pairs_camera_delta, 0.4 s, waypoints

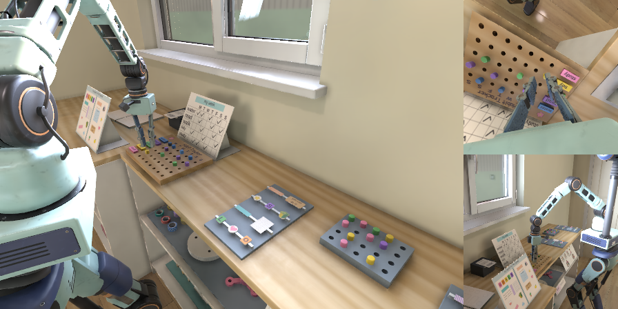R -328 -52 1034, 2 87 49, -99 -3 10, 24. Base. Camera 1281, -2 -88 -48

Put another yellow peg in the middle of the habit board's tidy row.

position x=+116 y=+28 z=-83 rotation rx=-0.2 ry=+11.9 rz=+6.6 | base forward=+0 left=+0 turn_left=+0.0
